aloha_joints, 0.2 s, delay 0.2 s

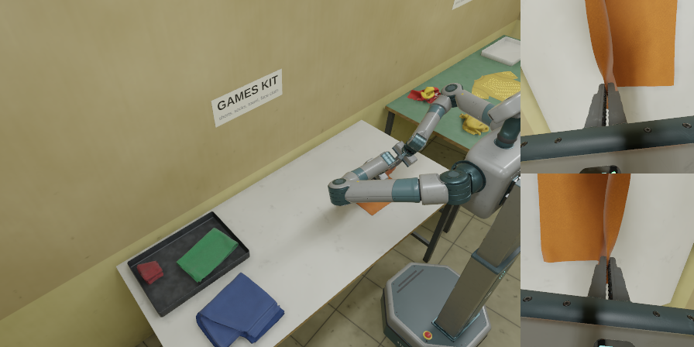R joints 84 23 -113 123 47 -80 22, 532 -67 130, 40 -1 -92, 91 -3 40, 5. L joints 70 39 -95 127 42 -85 0, 540 144 131, 40 -2 -92, -91 4 -40, 5. Torso joints 821. Base. Camera -327 1374 1625, 60 -40 -70, -60 -80 -6
[1.213, 0.678, -1.662, 2.215, 0.737, -1.480, -0.008, 0.04, 1.458, 0.408, -1.964, 2.153, 0.822, -1.402, 0.379, 0.04, 0.821, 0.000, 0.000, 0.000]

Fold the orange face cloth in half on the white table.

[1.124, 0.678, -1.725, 2.292, 0.503, -1.530, 0.090, 0.04, 1.384, 0.378, -2.035, 2.224, 0.614, -1.502, 0.511, 0.04, 0.821, 0.000, 0.000, 0.000]
